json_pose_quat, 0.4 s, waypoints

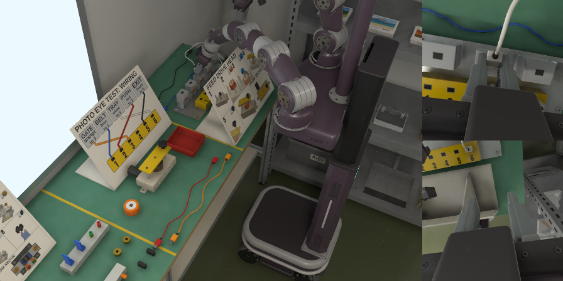R 476 -277 311, 7 -1 -100, -1 -100 1, 40. L 601 -114 105, 39 0 -92, -1 -100 0, 17. Base. Camera -205 1380 1456, 30 -61 -73, -89 -45 1
{"right": {"position": [0.476, -0.277, 0.311], "rotation": [0.004, 0.999, -0.002, 0.033], "gripper": 0.040}, "left": {"position": [0.601, -0.114, 0.105], "rotation": [0.001, 0.980, -0.002, 0.199], "gripper": 0.017}, "base": [0.000, 0.000, 0.000]}

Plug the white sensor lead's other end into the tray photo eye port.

{"right": {"position": [0.474, -0.278, 0.312], "rotation": [0.003, 0.999, -0.003, 0.033]}, "left": {"position": [0.586, -0.114, 0.101], "rotation": [-0.003, 0.986, -0.003, 0.169], "gripper": 0.000}}
